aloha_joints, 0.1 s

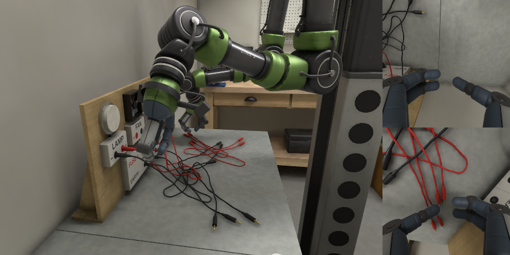R joints -14 0 83 -17 -111 -21, 423 -171 867, 18 -1 -98, 81 58 14, 20, tips 0 -19 129, 12 18 130, -12 18 130. L joints 34 -11 122 -27 -79 -121, 381 459 1044, 22 0 -97, 0 100 0, 20, tips 0 19 129, 12 -18 130, -12 -18 130. Torso joints 809. Base. Camera 225 874 1252, 18 -93 -33, -98 -18 -2
[0.589, -0.187, 2.124, -0.465, -1.372, -2.115, 0.16, 0.000, 0.019, 0.129, 0.012, -0.018, 0.130, -0.012, -0.018, 0.130, -0.252, -0.006, 1.456, -0.292, -1.936, -0.358, 0.16, 0.000, -0.019, 0.129, 0.012, 0.018, 0.130, -0.012, 0.018, 0.130, 0.809, 0.000, 0.000, 0.000]

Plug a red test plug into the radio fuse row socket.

[0.589, -0.187, 2.122, -0.465, -1.373, -2.114, 0.16, 0.000, 0.019, 0.129, 0.012, -0.019, 0.130, -0.012, -0.019, 0.130, -0.244, 0.031, 1.380, -0.316, -1.913, -0.334, 0.16, 0.000, -0.018, 0.129, 0.012, 0.018, 0.130, -0.012, 0.018, 0.130, 0.809, 0.000, 0.000, 0.000]
